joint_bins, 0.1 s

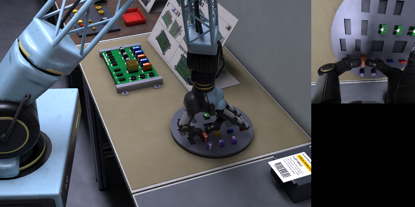R joints -15 40 21 123 -44 21 58, 521 294 32, 6 2 -100, 96 26 6, 9, tips 0 -17 157, 30 125 156, 0 15 160, -30 125 157. Torso joints 581. Camera 346 -684 919, 2 79 -62, 100 -3 0

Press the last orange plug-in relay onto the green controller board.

128 128 128 128 128 128 128 12 128 128 128 128 128 128 128 128 128 128 128 128 128
